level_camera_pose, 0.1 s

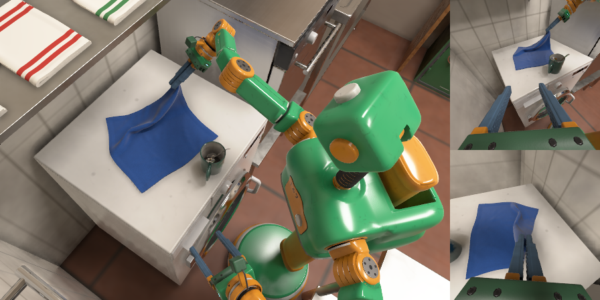R -97 837 693, -65 68 -35, -48 -1 88, 4. L 22 782 173, -46 53 71, 84 1 54, 60. Camera 1837, 7 88 48, 100 -8 0
R476709423435568465452499588004 L505695293454553571584501554060

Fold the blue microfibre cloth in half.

R479710421444571457439499579000
